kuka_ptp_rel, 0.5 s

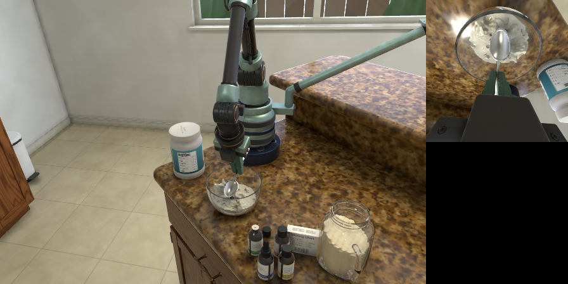R joints 1 17 123 64 10, 256 -5 105, -41 1 -91, -18 -98 7, 5. Camera 1000 152 640, -83 -24 -51, -25 97 -6

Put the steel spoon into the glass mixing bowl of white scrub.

PTP_REL {A1 -0.10, A2 5.45, A3 -0.14, A4 -5.31, A5 0.09}
GRIP(6.6)
